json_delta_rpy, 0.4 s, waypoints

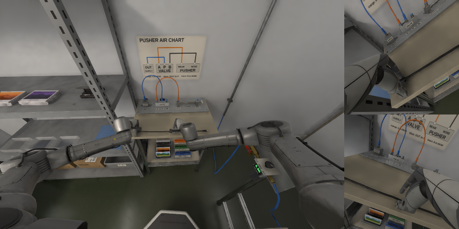R 644 17 27, 15 30 -94, 99 2 17, 12, tips 15 30 134, 16 71 135, 7 47 80, -11 43 71. L 629 282 3, 0 0 -100, -100 -8 0, 1, tips 18 -38 122, 19 -63 123, 7 -47 76, -11 -43 67. Base. Head 3 44. Camera 138 5 671, 72 4 -70, 5 -100 0

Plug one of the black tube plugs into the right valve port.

{"right": {"position": {"x": 0.0, "y": 0.7, "z": -0.1}, "thumb": {"thumb_x": -0.3, "thumb_y": -0.3, "thumb_z": 0.3}, "index": {"index_x": -0.3, "index_y": -0.1, "index_z": 0.5}, "middle": {"middle_x": -0.1, "middle_y": 0.0, "middle_z": 0.1}, "ring": {"ring_x": 0.0, "ring_y": -0.2, "ring_z": 0.6}}, "left": {"position": {"x": 0.0, "y": -0.3, "z": 0.8}, "rotation": {"roll": -0.2, "pitch": -0.3, "yaw": 0.8}, "grip": 0.00, "thumb": {"thumb_x": 0.0, "thumb_y": -3.8, "thumb_z": -0.9}, "index": {"index_x": 1.0, "index_y": 3.0, "index_z": -1.0}, "middle": {"middle_x": 0.0, "middle_y": -1.0, "middle_z": -4.7}, "ring": {"ring_x": 0.0, "ring_y": -1.3, "ring_z": -3.5}}, "base": {"forward": 0.1, "left": 0.0, "turn_left": 0.0}, "head": {"pan": -0.7, "tilt": -0.8}}
